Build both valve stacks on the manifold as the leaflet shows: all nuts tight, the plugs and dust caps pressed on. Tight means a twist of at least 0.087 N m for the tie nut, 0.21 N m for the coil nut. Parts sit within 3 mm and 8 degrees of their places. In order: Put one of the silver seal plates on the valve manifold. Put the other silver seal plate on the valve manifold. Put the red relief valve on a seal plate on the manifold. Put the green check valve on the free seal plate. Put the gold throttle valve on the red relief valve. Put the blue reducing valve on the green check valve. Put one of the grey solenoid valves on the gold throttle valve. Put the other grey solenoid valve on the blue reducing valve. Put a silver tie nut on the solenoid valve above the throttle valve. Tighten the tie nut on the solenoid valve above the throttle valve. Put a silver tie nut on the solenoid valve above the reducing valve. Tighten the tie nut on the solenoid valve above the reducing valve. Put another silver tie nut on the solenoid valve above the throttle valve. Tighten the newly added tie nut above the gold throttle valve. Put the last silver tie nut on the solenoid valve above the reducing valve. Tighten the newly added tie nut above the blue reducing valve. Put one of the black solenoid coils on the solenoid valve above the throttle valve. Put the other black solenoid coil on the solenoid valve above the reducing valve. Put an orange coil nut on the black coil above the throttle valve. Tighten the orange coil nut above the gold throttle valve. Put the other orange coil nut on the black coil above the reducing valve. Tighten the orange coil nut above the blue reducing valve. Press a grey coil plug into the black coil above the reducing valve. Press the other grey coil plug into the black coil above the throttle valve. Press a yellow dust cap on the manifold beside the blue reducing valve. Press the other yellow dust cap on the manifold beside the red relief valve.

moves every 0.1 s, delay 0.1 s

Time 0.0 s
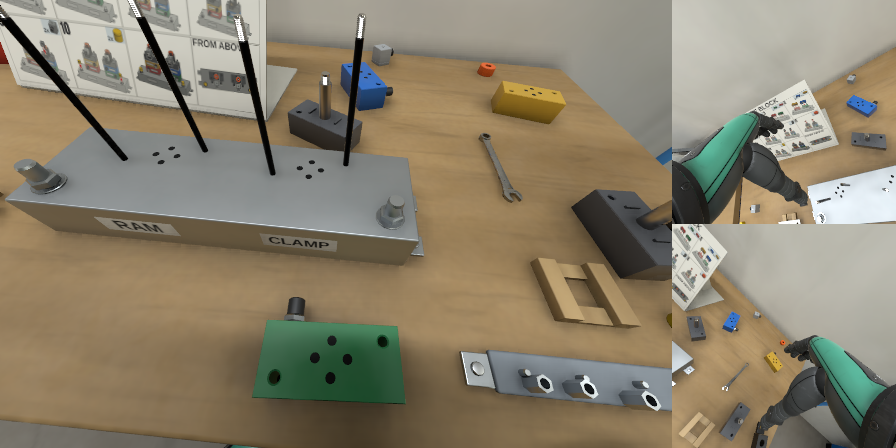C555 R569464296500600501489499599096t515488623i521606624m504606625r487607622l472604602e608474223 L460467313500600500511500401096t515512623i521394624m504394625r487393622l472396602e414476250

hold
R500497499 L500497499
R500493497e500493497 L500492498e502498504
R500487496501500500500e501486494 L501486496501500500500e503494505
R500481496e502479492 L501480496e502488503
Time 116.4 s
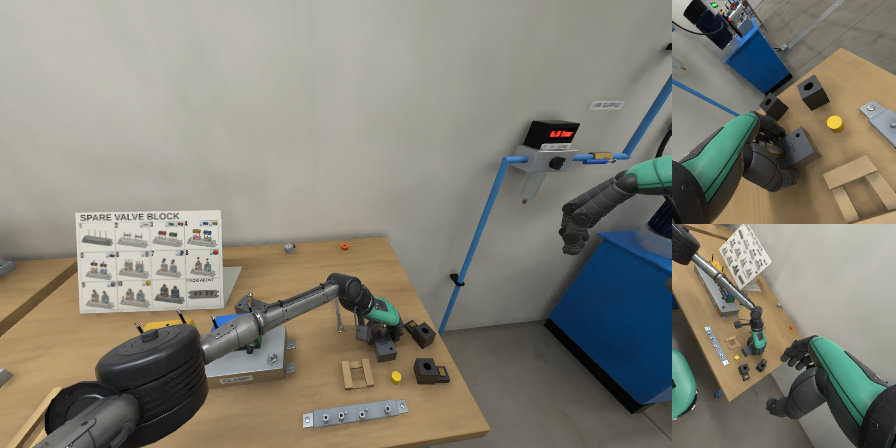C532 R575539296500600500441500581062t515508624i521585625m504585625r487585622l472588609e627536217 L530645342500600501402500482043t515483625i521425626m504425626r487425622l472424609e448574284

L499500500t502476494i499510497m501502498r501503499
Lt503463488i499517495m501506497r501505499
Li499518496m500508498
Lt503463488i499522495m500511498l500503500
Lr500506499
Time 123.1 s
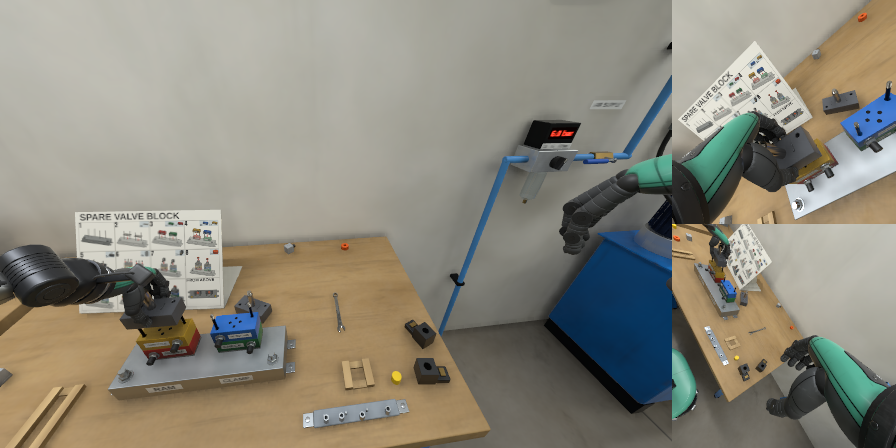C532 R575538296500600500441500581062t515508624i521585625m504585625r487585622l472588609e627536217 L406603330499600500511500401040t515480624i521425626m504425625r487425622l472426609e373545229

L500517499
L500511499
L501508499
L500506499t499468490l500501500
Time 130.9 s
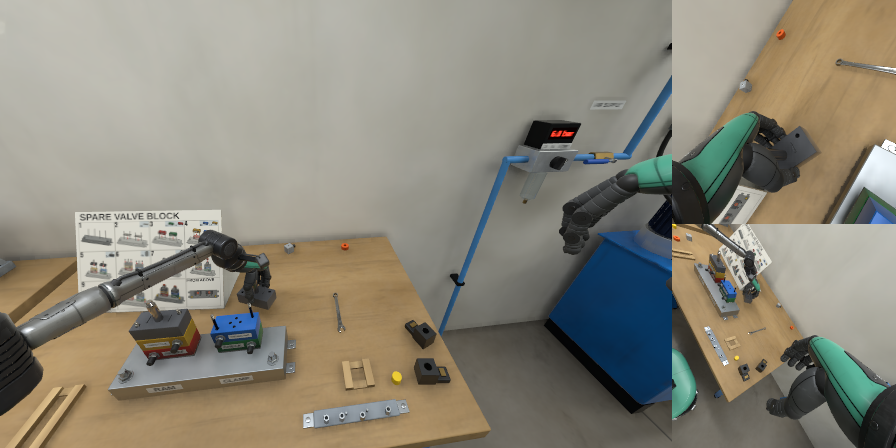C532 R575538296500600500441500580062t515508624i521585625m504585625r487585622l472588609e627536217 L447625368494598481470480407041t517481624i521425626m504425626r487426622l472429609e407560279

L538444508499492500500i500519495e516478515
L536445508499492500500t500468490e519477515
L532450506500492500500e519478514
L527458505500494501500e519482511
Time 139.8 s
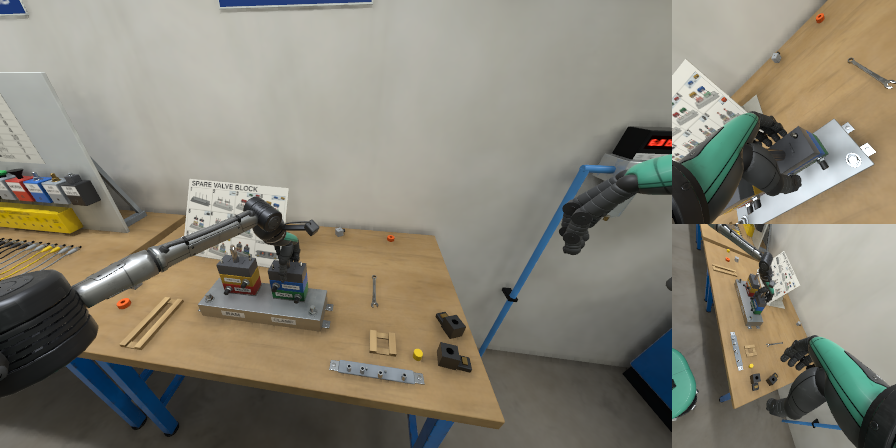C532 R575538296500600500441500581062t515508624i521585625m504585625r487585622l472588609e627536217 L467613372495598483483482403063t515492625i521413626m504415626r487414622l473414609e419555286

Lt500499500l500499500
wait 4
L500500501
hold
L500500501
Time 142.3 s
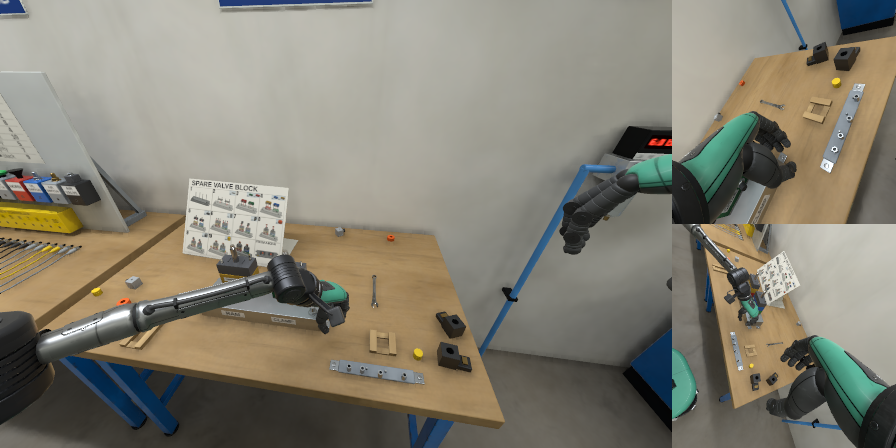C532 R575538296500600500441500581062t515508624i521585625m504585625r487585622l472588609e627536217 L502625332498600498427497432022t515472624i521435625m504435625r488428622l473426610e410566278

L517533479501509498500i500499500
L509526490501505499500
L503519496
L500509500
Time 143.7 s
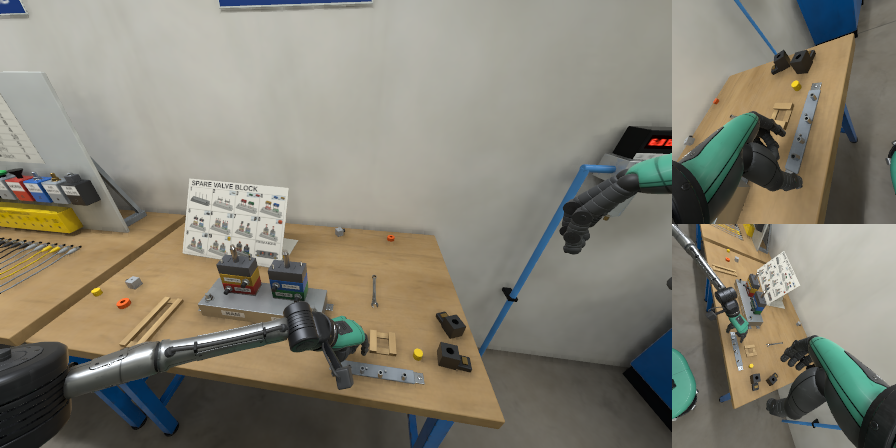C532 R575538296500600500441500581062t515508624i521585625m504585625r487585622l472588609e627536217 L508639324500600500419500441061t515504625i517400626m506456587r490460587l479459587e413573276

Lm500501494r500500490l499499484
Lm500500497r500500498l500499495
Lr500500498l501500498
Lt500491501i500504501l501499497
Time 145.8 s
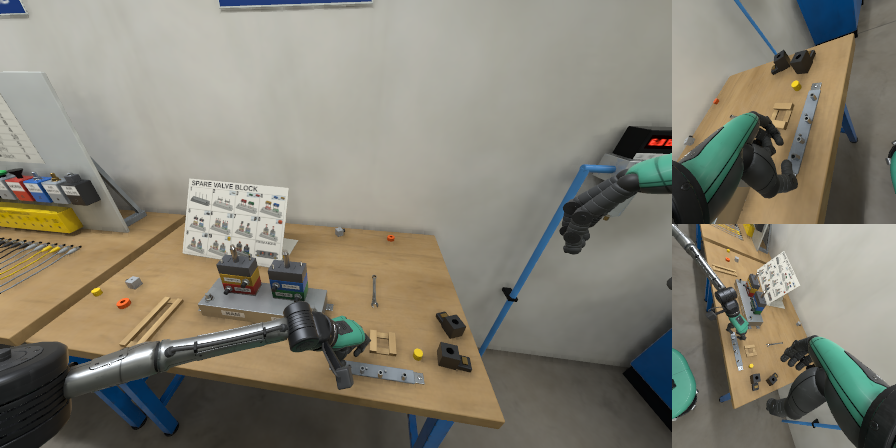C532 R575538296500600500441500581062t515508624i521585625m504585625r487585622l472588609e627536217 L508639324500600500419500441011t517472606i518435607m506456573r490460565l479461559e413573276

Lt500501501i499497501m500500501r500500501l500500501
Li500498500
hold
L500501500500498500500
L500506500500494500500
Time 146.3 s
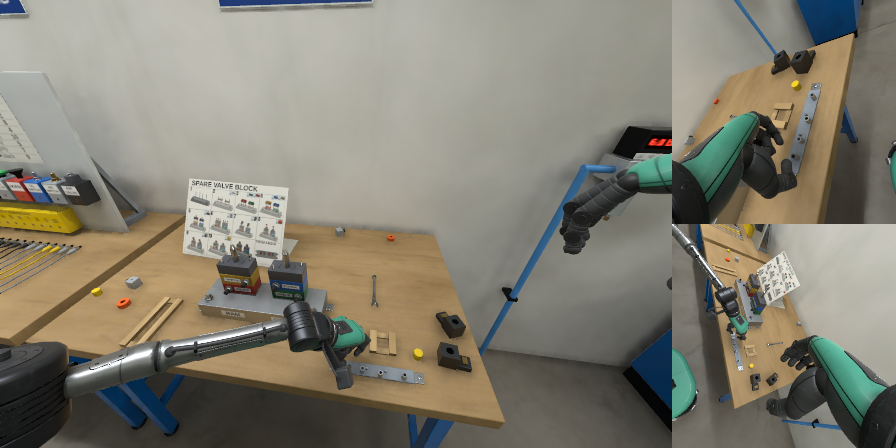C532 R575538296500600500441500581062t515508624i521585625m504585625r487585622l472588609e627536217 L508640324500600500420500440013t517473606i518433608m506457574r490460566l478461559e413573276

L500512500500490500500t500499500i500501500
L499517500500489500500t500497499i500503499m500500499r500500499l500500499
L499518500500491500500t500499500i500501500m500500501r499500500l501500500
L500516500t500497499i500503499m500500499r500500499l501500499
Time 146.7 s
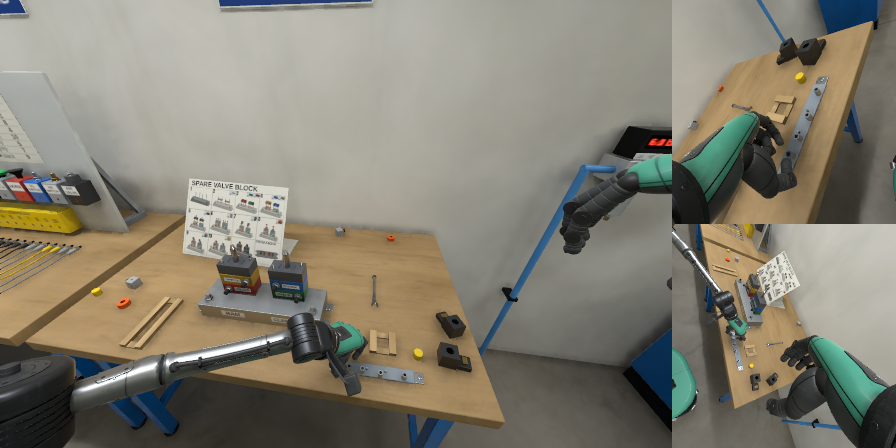C532 R575538296500600500441500581062t515508624i521585625m504585625r487585622l472588609e627536217 L508646324500600500429500430010t517471606i518435607m506457574r490460566l479461559e415578274

L500511500t500500501i500500501m500500501r500500501l500500501e503503499
L500505500e501499501
hold
Lt500501500
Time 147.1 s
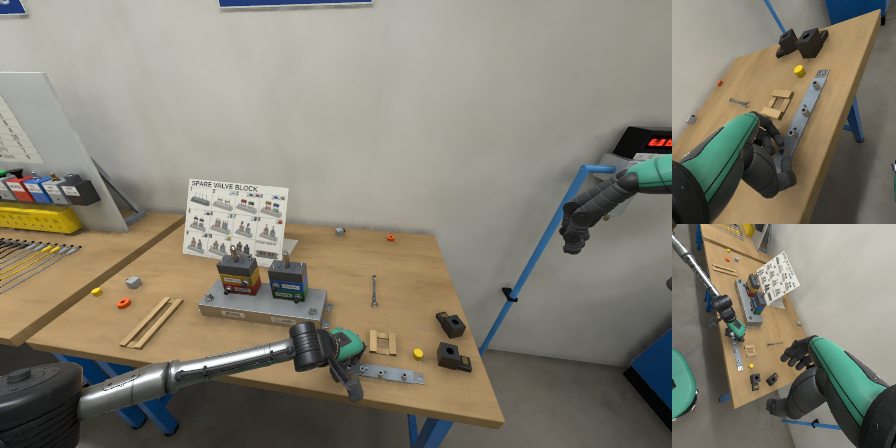C532 R575538296500600500441500580062t515508624i521585625m504585625r487585622l472588609e627536217 L508649324500600500429500429010t517471607i518435608m506457574r490460567l478461560e416579274

Lt500496500i500505500
Lt500495500
Li501505500
Li501505500
hold
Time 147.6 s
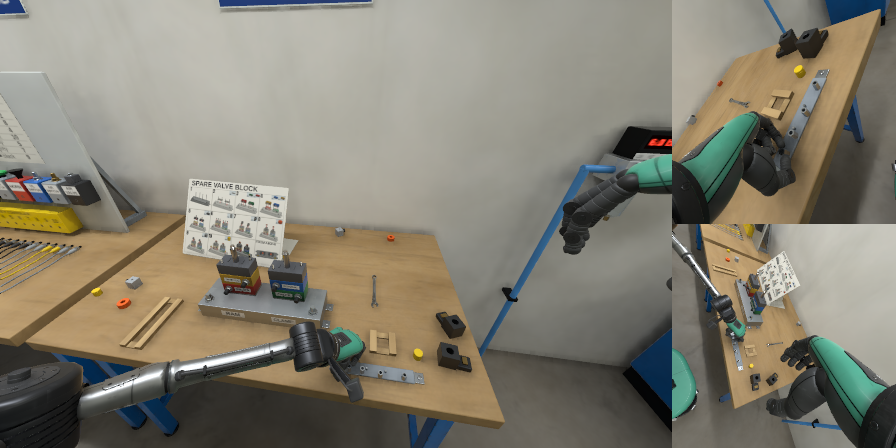C532 R575538296500600500441500581062t515508624i521585625m504585625r487585622l472588609e627536217 L508649325500600500429500429003t517467607i518440608m506457574r490460567l478461560e416579274

Lt500499500
Lt501497499
Lt501500498i500503498m500500499r500500499l501500499
Lt501497497i501506497m500500497r500500497l501500497
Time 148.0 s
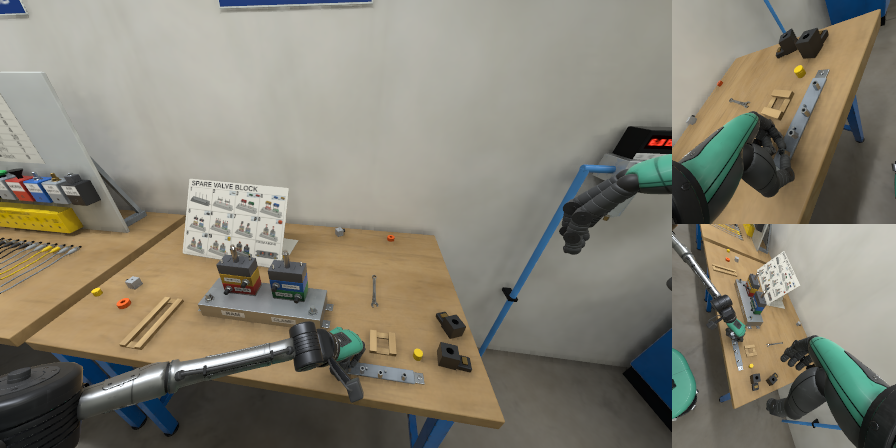C532 R575538296500600500441500581062t515508624i521585625m504585625r487585622l472588609e627536217 L508649325500600500429500429000t517465607i519443609m506457574r490460567l478461560e416579274

Lt500495496i501508495
Lm500500497r500500497l501500497
L500500500t500493497i501507496m500500497r500500497l501500498
Lm500500497r500500497l500500498
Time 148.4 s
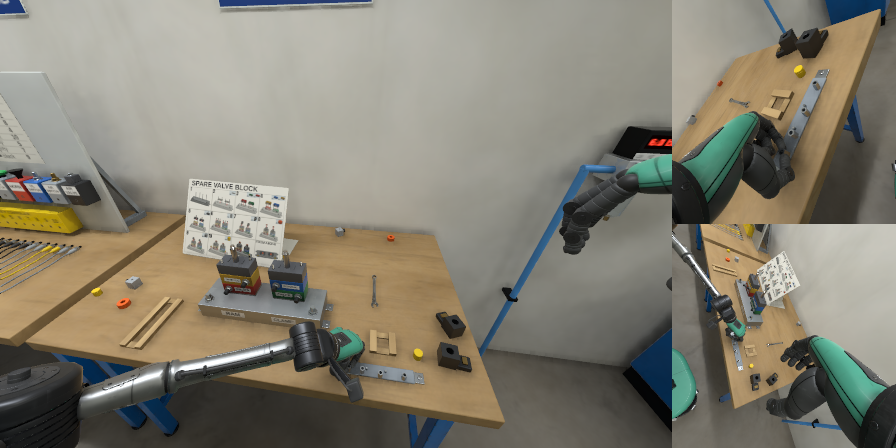C532 R575538296500600500441500581062t515508624i521585625m504585625r487585622l472588609e627536217 L508649325500600500429500429000t518465605i519444607m507457571r490460563l479461557e416579274

Lm500500497r500500497l500500498
Lm500500497r500500497l500500498
L500495500
L499484500m500500497r500499497l500499498
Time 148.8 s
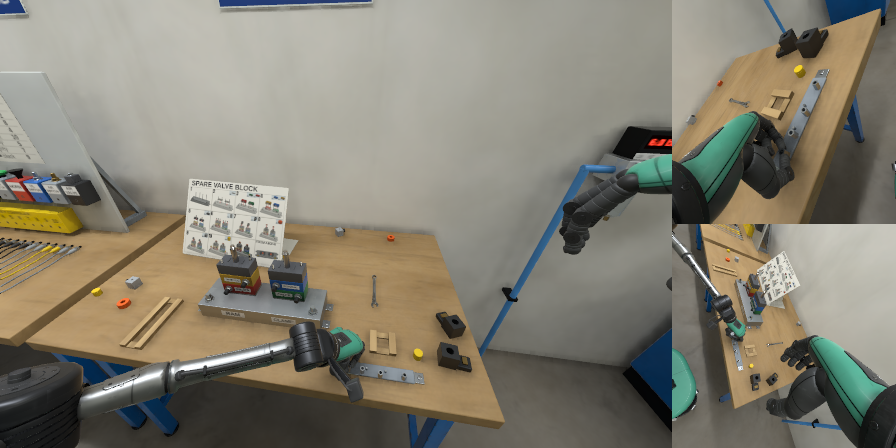C532 R575538296500600500441500581062t515508624i521585625m504585625r487585622l472588609e627536217 L508649324500600500429500429000t517465606i519444608m507457567r490460560l479460554e416579274

L492474504500499500500
L478468513
L465467521500499500500i502508496m500499498r499499499l500499499
L456467526
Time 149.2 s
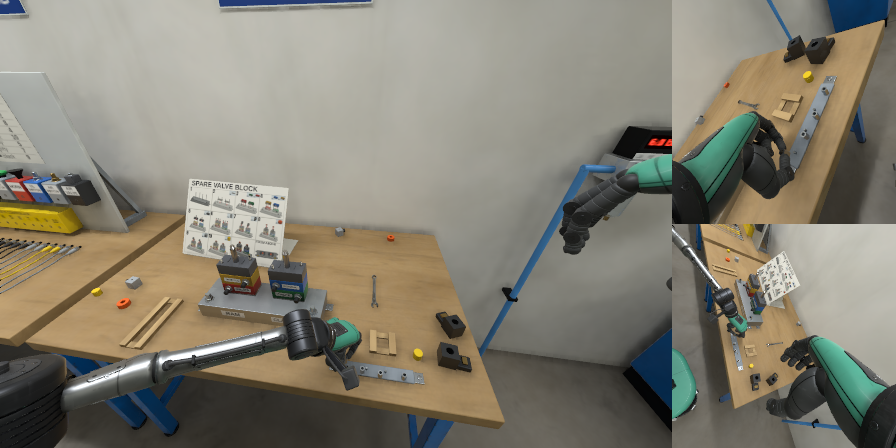C532 R575538296500600500441500580062t515508624i521585625m504585625r487585622l472588609e627536217 L502638328500600500430500429000t517465606i519444608m507457565r490459557l479460552e408572274

L452467528500499500500e473472495
L451467528m500499499r500499499l500499499
L452467528499499500500
L453468528499498500500t501494498i500507496r500498499
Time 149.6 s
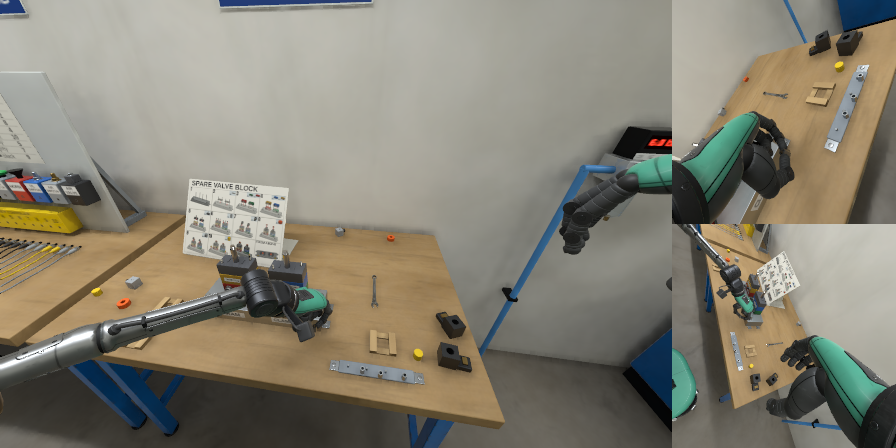C532 R575538296500600500441500581062t515508624i521585625m504585625r487585622l472588609e627536217 L483624339500600501431501428000t517465606i520445608m507455563r490458556l478458551e398562271

L452468529t501495498
L452468529
L452467529500499500500i501506497
L452468528
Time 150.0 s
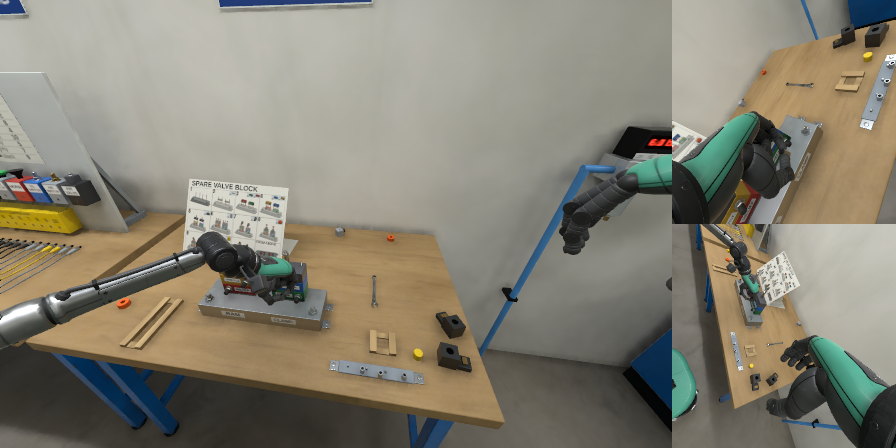C532 R575538296500600500441500581062t515508624i521585625m504585625r487585622l472588609e627536217 L462611352500600500432500426001t518465606i519445608m507455562r490457556l478458551e393555269

L452468528500498500500e497485501
L453468528t500496498
L453467529i501505497
L452468529500499500500
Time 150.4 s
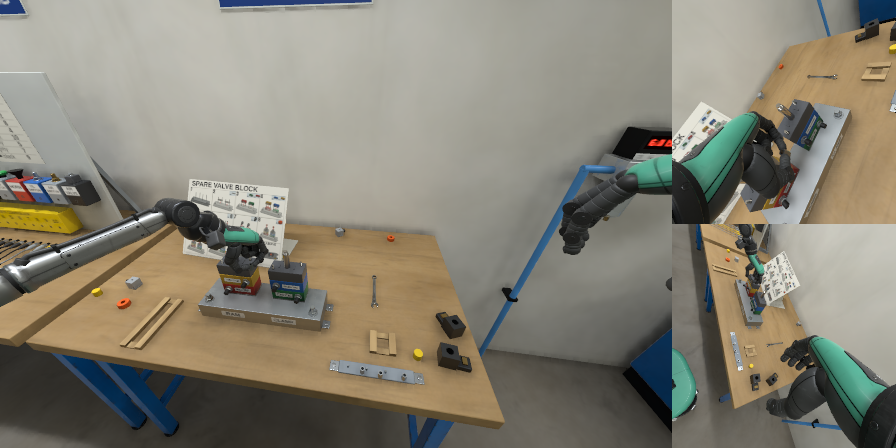C532 R575538296500600500441500581062t515508624i521585625m504585625r487585622l472588609e627536217 L442598364500600500434500425001t518465606i519445608m507455562r490457556l478458551e393550270

L453474528
L456489527500498501500
L464509522
L480529512
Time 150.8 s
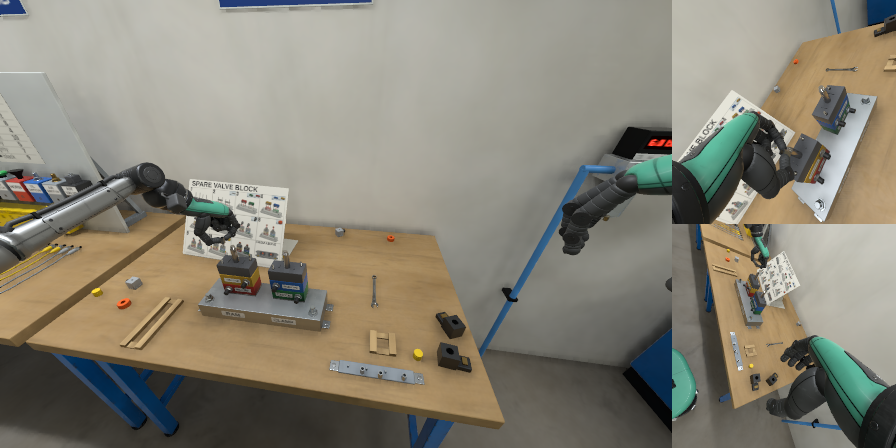C532 R575538296500600500441500581062t515508624i521585625m504585625r487585622l472588609e627536217 L423590375500600500436500424001t517465606i519445608m507455562r490457556l478458551e400548276

L493538504
L499532501501500500500
L500519500
hold
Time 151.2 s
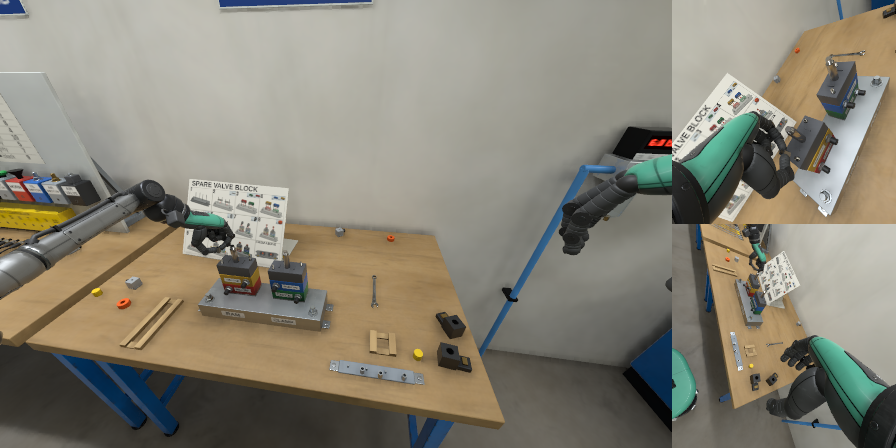C532 R575538296500600500441500581062t515508624i521585625m504585625r487585622l472588609e627536217 L420603377500600500436500424001t517465606i519445608m507455562r490457556l478458551e402553277

hold
L500500500
hold
L500502500501500500500
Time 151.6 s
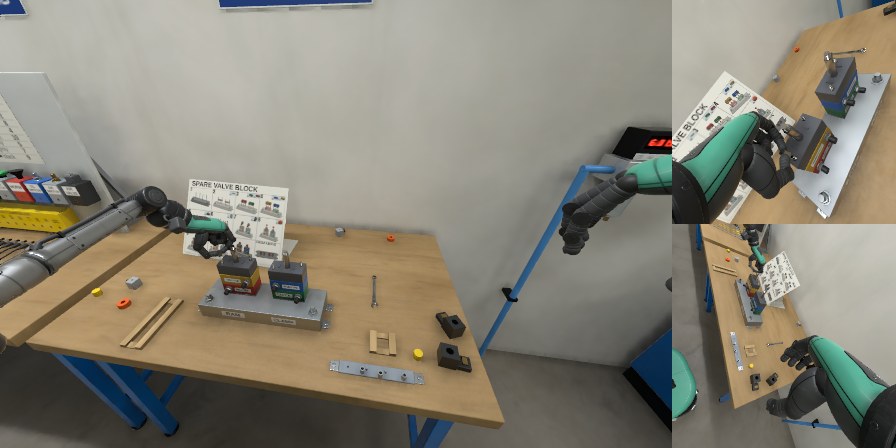C532 R575538296500600500441500581062t515508624i521585625m504585625r487585622l472588609e627536217 L420604377500600500436500423001t517465606i519445608m507455562r490457556l478458551e402553277

L499507499504499498500e491503492
L498509498505499497500
hold
hold
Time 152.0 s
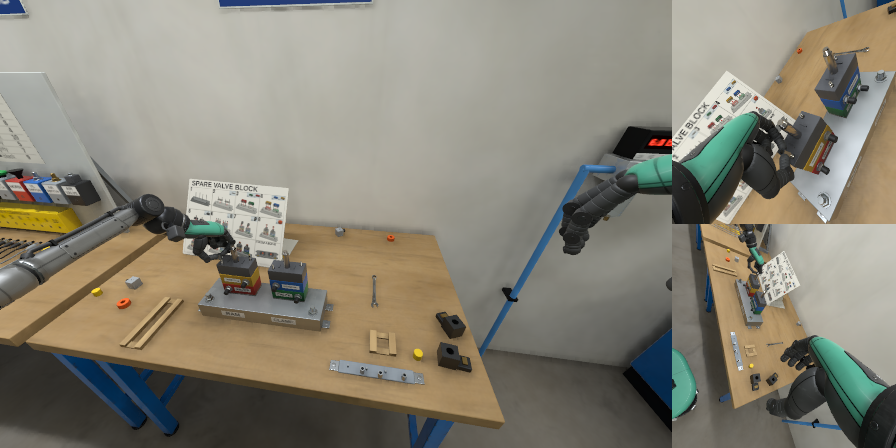C532 R575538296500600500441500581062t515508624i521585625m504585625r487585622l472588609e627536217 L419607377503600505436505423001t517465606i519445608m507455562r490457556l478458551e399555274

hold
hold
L500500500500500499500
L500501500501500498500
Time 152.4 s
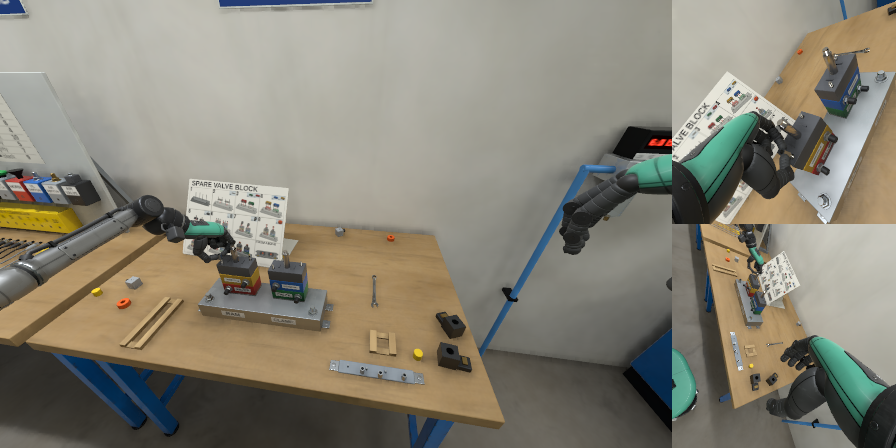C532 R575538296500600500441500581062t515508624i521585625m504585625r487585622l472588609e627536217 L419607377503600505436506423001t517465606i519445608m507455562r490457556l478458551e399555274

L500502500501500497500
L500502500500498498500
L500502500500496499500
L500502500500494500500
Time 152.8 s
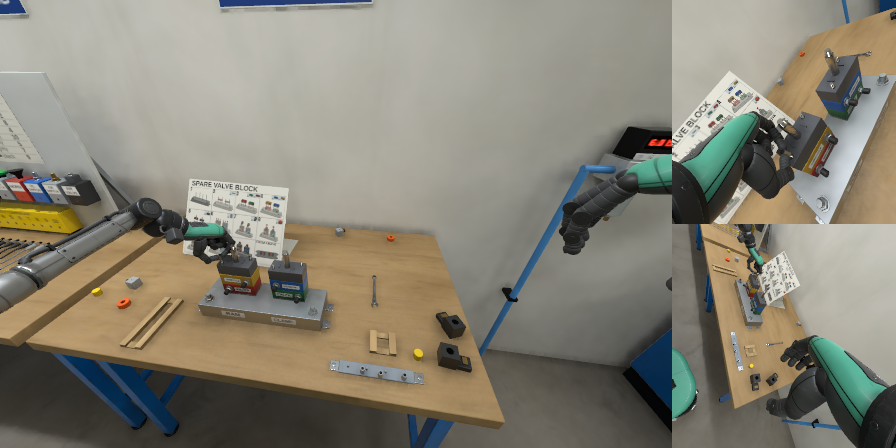C532 R575538296500600500441500580062t515508624i521585625m504585625r487585622l472588609e627536217 L420607377506600506439508421001t517465606i519445608m507455562r490457556l478458551e398556274

L500502500500494501500
L500502500500493500500
L500501500500493500500t501496499i501506496
L500501500500493500500
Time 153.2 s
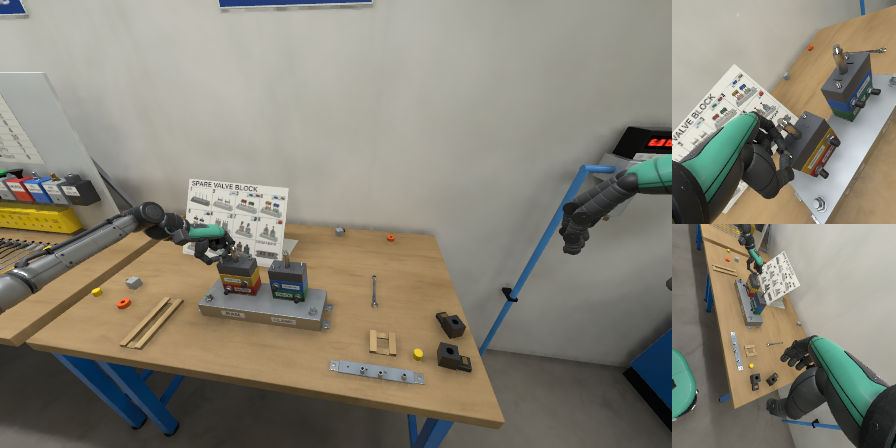C532 R575538296500600500441500581062t515508624i521585625m504585625r487585622l472588609e627536217 L420608377505600506447508416001t517465606i519445608m507455562r490457556l478458551e397556272

L500501500500493500500
L500501500500493500500
L500501500500493500500
L500501500500493500500t500495498i501506496
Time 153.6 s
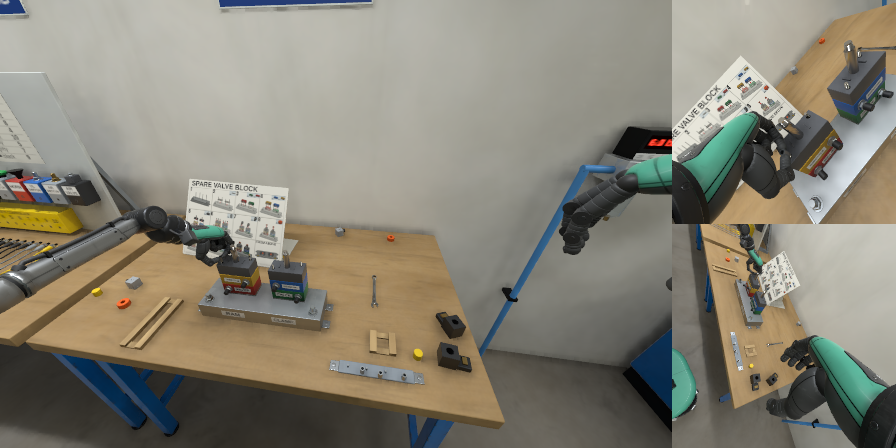C532 R575538296500600500441500581062t515508624i521585625m504585625r487585622l472588609e627536217 L420609377504600507455508411001t518466606i519445608m507455562r490457556l478458551e395555270

L500502500500494500500
hold
hold
L500500498496498503500
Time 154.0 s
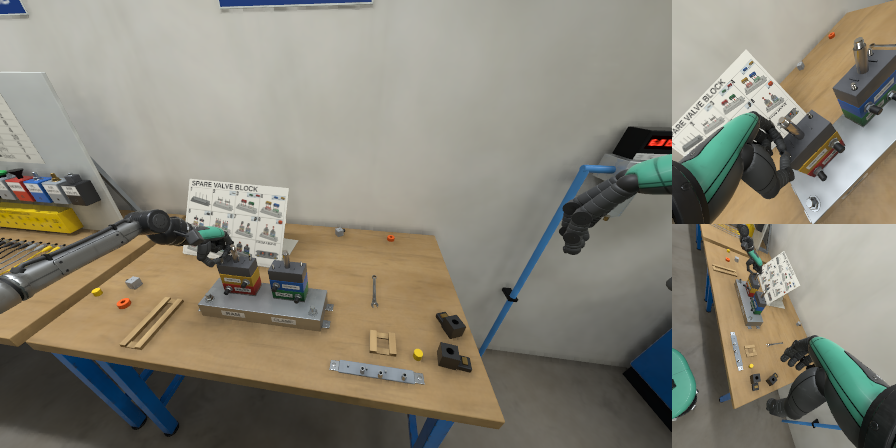C532 R575538296500600500441500581062t515508624i521585625m504585625r487585622l472588609e627536217 L420609377504600507460508409001t517466607i519445607m507455562r490457556l478458551e394555270

L500500497492493505500t500498499i500502499
L499501497493479503500t500501500i500501500
L499501496497465501500t500502500i500499500e496498497
L499501496499457501500t500503500e499502499
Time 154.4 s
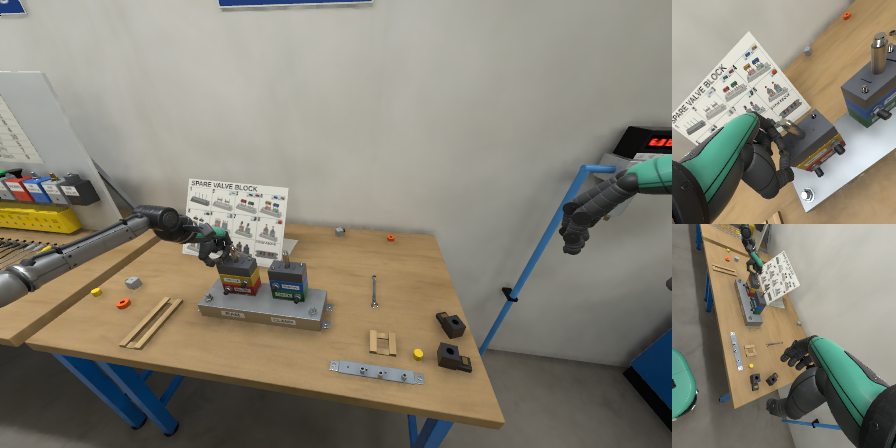C532 R575538296500600500441500581062t515508624i521585625m504585625r487585622l472588609e627536217 L419609376500600500486500401003t517467606i518443608m507455562r490457556l478458551e394553270

L498501497499452501500t500503500i500499499e507501506
L499502498500450501500t501505500i500497498m500500501
L499501499500450501500t500505500i499493498m500501505r500500503l500500503
L501500499500450501500t500502500i499492499m500501506r500501504l501502505
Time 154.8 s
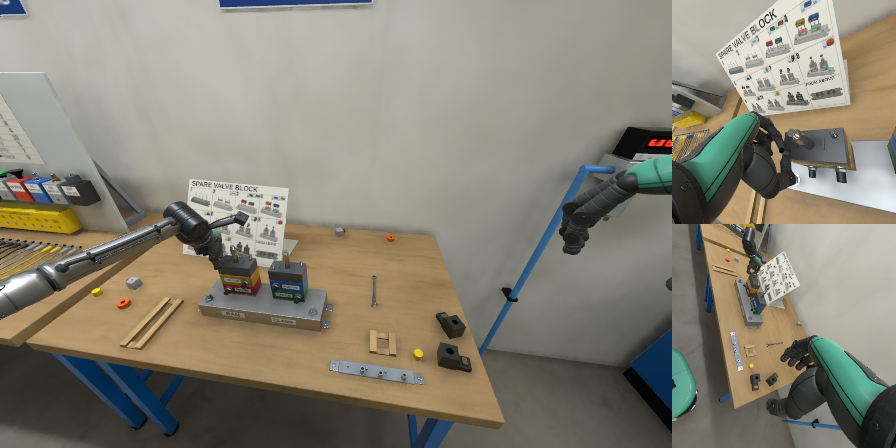C532 R575538296500600500441500580062t515508624i521585625m504585625r487585622l472588609e627536217 L419610375501600499552499415010t517472606i518438607m507455564r490457556l478458551e400554275

L501499499500450501500i499496501m500500506r500503507l501503506
L501499499500452501500m500500506r500502504l500501503e543498528
L501500499499455501500m500501505r500500502l500500502
L501499499499468501500i500501500m500501504r500500502l500500502
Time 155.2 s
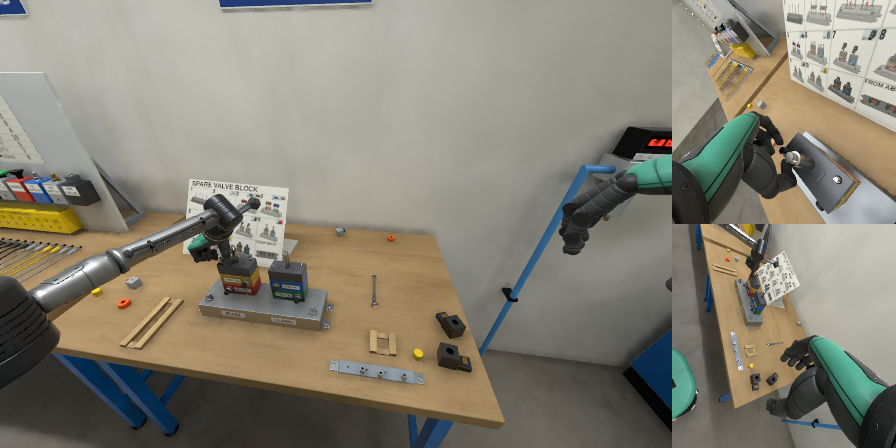C532 R575538296500600500441500581062t515508624i521585625m504585625r487585622l472588609e627536217 L419610375501600500594499467012t517472606i517434608m507456572r490459562l478460557e416554285

L501500498499485501500
L500499499r500500502
Lr500500502l501500501
Lt500499500i500501500r500501502l501501501
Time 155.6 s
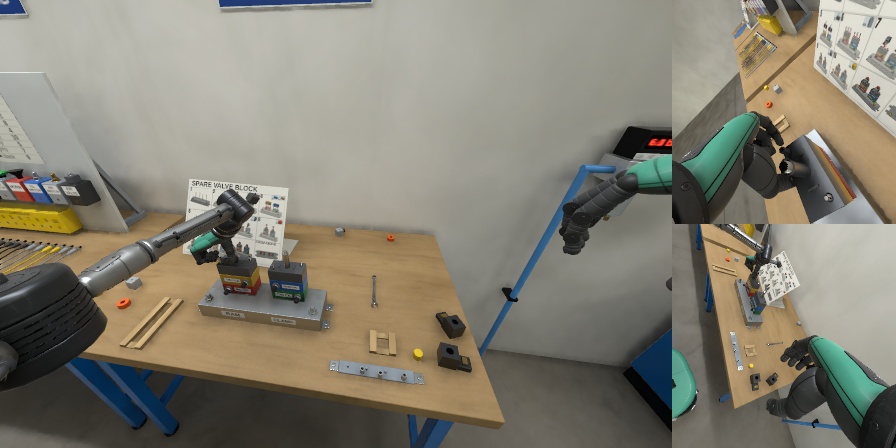C532 R575538296500600500441500580062t515508624i521585625m504585625r487585622l472588609e627536217 L420610375501600500598499479011t517472606i517434608m507457574r490459565l478460559e421554287

L500500501t501495500i501505500
L501500502500500501500
Li500505500
L500499500t500498500i500505500
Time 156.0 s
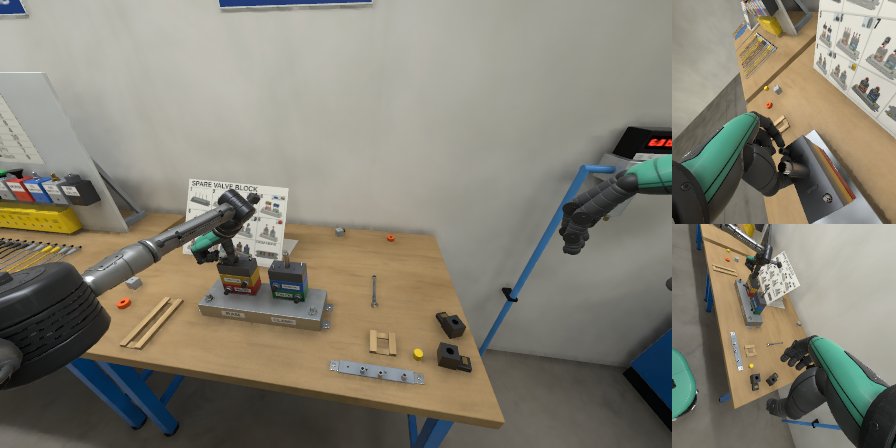C532 R575538296500600500441500581062t515508624i521585625m504585625r487585622l472588609e627536217 L420610375500600500598500479004t518467606i518439608m507457574r490460566l479461560e422553288

L499499500500503500500i501505500
L499499500500506500500t500498500
L499500500500519500500t500497500i500500499
L499500500501534500500t500496498i500505497r500500499
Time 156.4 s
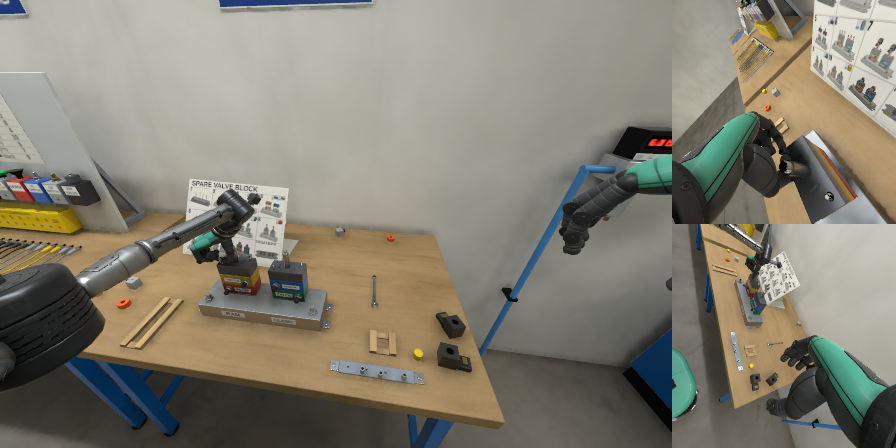C532 R575538296500600500441500581062t515508624i521585625m504585625r487585622l472588609e627536217 L419610375499600499594500467001t518466607i519442608m507457574r490460566l479461560e417554286

L499500500501543499500t501489493i502512492m500500497r500500497l500499498e454499476
L498500500500546499500t502483489i504518488l501500497
L499500500500547499500t502484490i504517489m500500497r500500497
L500500501500547499500t501485491i504517490m500500497r500500497l501500497
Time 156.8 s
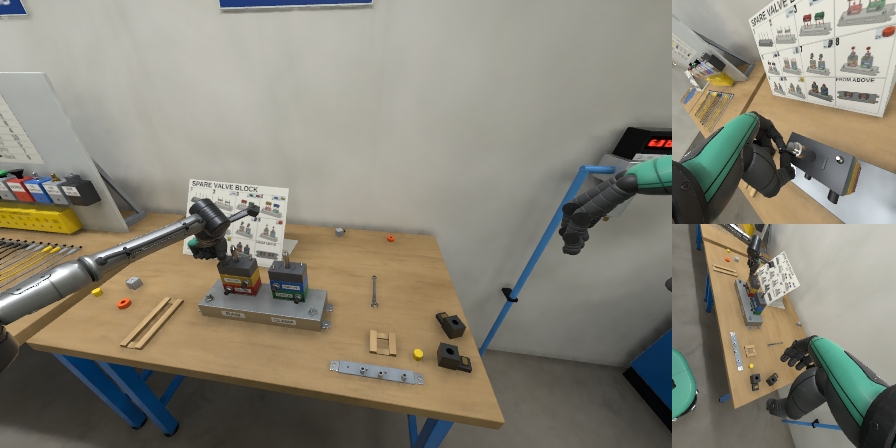C532 R575539296500600500441500581062t515508624i521585625m504585625r487585622l472588609e627536217 L419610376499600500556500417000t519464605i519443607m507457571r490460563l479461557e401554276

L501500501500546499500t500486492i503516491m500500497r500500497
L501500500500546499500t500487493i503515492m500500497r500500497l500500498e485498487
L501500500501546499500t500488493i503514492m500500497r500500497l500500498
L502500500501544499500t499490494i502513492m500500497l500500498
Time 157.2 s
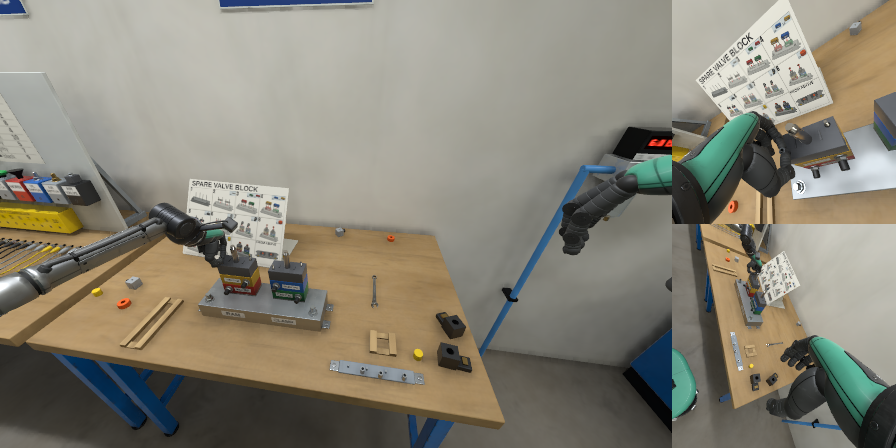C532 R575538296500600500441500581062t515508624i521585625m504585625r487585622l472588609e627536217 L419610376499600500494500400000t519464606i518443608m507456567r490460560l479461554e395553271

L502500500500543499500t499492495i502511494m500500497r500499498l500499498
L502500500500544499500t499493496i501510494m500500497r500499498
L501500500501535499500t500496498i500506497m500500499r500500499
L501500499501516499500t500499500i501501500m500500502r500501501l500501501
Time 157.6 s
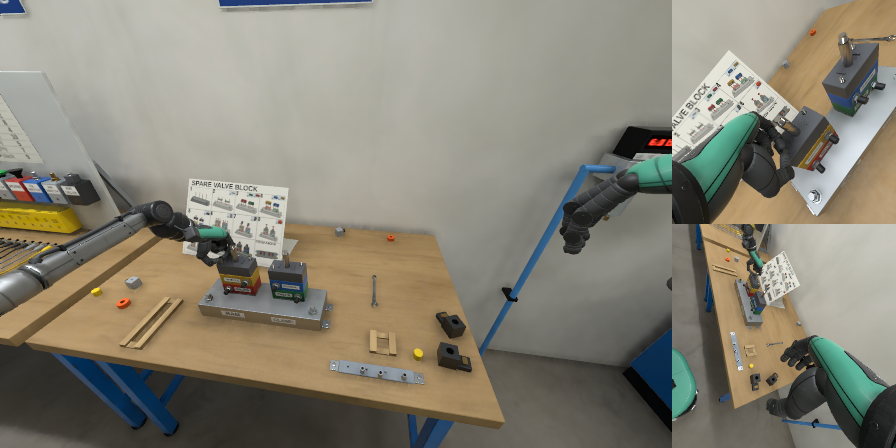C532 R575538296500600500441500581062t515508624i521585625m504585625r487585622l472588609e627536217 L419610376500600500440500420000t518464606i518443608m507456564r490460557l479460552e401556275

L500500499500494500500t501501500i501499500
L499500499499474500500t500501500i500498500
L499500498499462500500t500502501i500498500
L500500498500457500500t500503500i500497500
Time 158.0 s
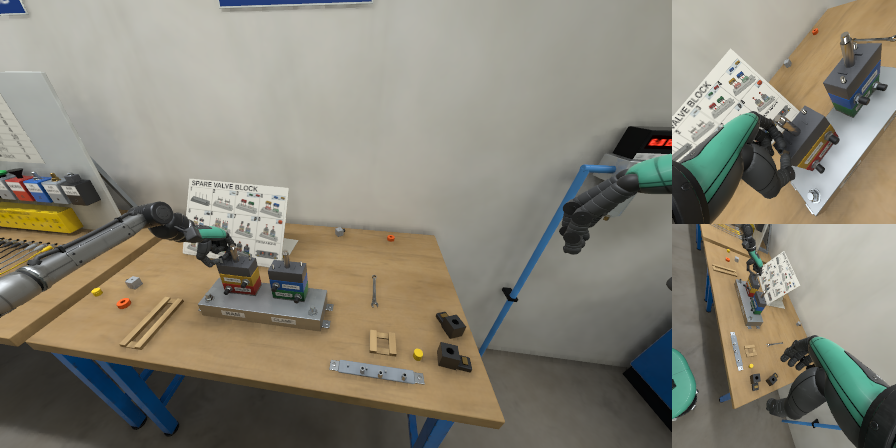C532 R575538296500600500441500580062t515508624i521585625m504585625r487585622l472588609e627536217 L419610376500600499465499406002t519466606i519441609m507456566r490461559l478461553e396555272

L500500499500456501500t500507501i500492499m500500503r500500502l501500502e496506494
L500500500500454500500t500505501i499492499m500500505r500500503e507516501
L500500500500449500500t499503500i498494499m499500506l500499504
L500500500500445501500t499495499i499505500m499500505r500499506l500500505
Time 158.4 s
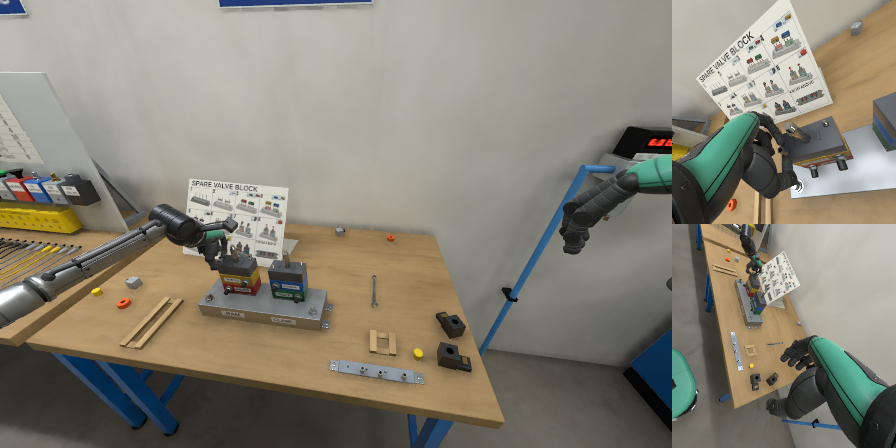C532 R575538296500600500441500580062t515508624i521585625m504585625r487585622l472588609e627536217 L419610376501600500530500405012t518471607i518433608m507457571r491461561l479461556e398559272

L501500499500443501500t499494499i500505500
L502499499499443501500i501505500m500500502
L502499500499445501500t500498500i501505500
L502500499499453501500t500504500i500505500
